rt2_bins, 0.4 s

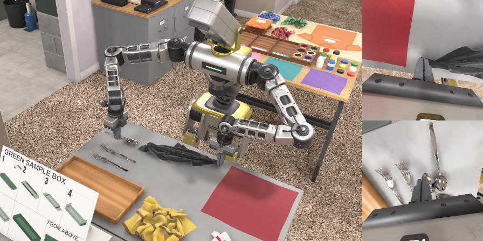R 419 -301 880, -1 0 -100, -100 1 1, 2. L 288 156 852, 1 -2 -100, -1 -100 2, 2. Base. Camera 1433 566 1952, -71 -38 -59, -50 86 5

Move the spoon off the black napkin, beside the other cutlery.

0 129 124 128 128 128 128 255 128 128 128 128 128 128 255 128 128 128
